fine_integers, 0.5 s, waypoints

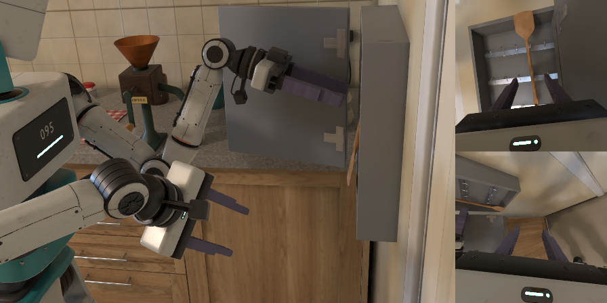R 529 -135 196, 38 66 -65, -32 -56 -76, 61. L 692 184 319, 95 -11 -30, 10 99 -2, 72. Camera 716 -878 689, -22 88 -42, 98 21 -7
52946,-13540,19558,-22098,5917,-2748,6076,69176,18437,31880,806,18731,-944,7166

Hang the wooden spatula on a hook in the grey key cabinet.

52965,-13565,19561,-22097,5928,-2753,12775,60396,17779,30905,1578,18761,122,7166
